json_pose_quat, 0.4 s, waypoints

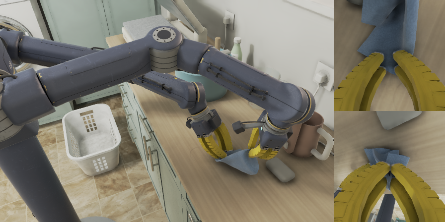R 637 -506 108, 0 29 -96, -59 -77 -24, 0. L 612 -399 19, 20 -55 -81, -94 -34 0, 15. Camera 161 -880 740, 36 69 -63, 86 -51 -7
{"right": {"position": [0.637, -0.506, 0.108], "rotation": [0.142, -0.940, 0.306, 0.046], "gripper": 0.000}, "left": {"position": [0.612, -0.399, 0.019], "rotation": [0.176, 0.779, -0.547, 0.250], "gripper": 0.015}}

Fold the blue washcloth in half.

{"right": {"position": [0.630, -0.531, 0.099], "rotation": [0.130, -0.860, 0.488, 0.075]}, "left": {"position": [0.613, -0.399, 0.018], "rotation": [0.175, 0.779, -0.547, 0.251]}}
